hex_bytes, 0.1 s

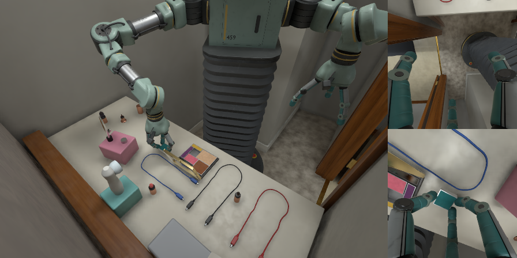R -156 603 553, 0 100 0, -80 0 60, 30, tips 0 -42 147, 12 7 146, -12 7 147. L 396 392 516, 0 100 0, -97 0 22, 142, tips 0 82 147, 71 -41 147, -71 -41 147. Base. Camera 652, -2 68 73, 100 3 0

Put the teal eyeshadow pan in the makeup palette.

77C7B27FD7FF802826CEB800800800800800800800800800800800800800800800000800800800800800800800800800800800800
